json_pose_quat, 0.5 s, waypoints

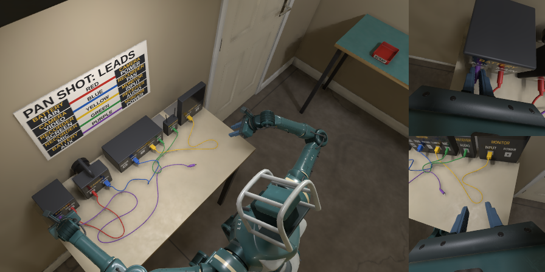R 434 -301 160, 55 27 -79, 44 -90 0, 38. L 687 510 51, 62 0 -79, 0 -100 0, 11. Base. Camera 89 465 1316, 30 -46 -83, -74 -67 10
{"right": {"position": [0.434, -0.301, 0.160], "rotation": [0.072, -0.922, -0.212, -0.316], "gripper": 0.038}, "left": {"position": [0.687, 0.510, 0.051], "rotation": [0.001, 0.945, -0.002, 0.327], "gripper": 0.011}, "base": [0.000, 0.000, 0.000]}

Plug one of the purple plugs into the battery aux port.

{"right": {"position": [0.434, -0.302, 0.160]}, "left": {"position": [0.687, 0.510, 0.053], "rotation": [0.002, 0.946, -0.002, 0.324], "gripper": 0.027}, "base": [0.000, 0.000, 0.001]}
